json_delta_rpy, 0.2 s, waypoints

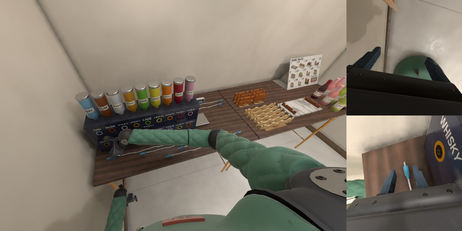R 620 242 841, 2 64 -77, 100 -3 0, 41. L 440 243 429, 0 0 -100, 0 -100 0, 110. Base. Camera 137 -21 1616, 66 -19 -72, -28 -96 0

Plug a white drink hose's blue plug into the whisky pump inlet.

{"right": {"position": {"x": 0.7, "y": 2.9, "z": -5.4}, "rotation": {"roll": 0.0, "pitch": 0.0, "yaw": 0.5}, "grip": 0.35}, "left": {"position": {"x": -0.4, "y": -0.9, "z": 0.1}, "rotation": {"roll": 0.0, "pitch": -0.1, "yaw": 0.0}}}
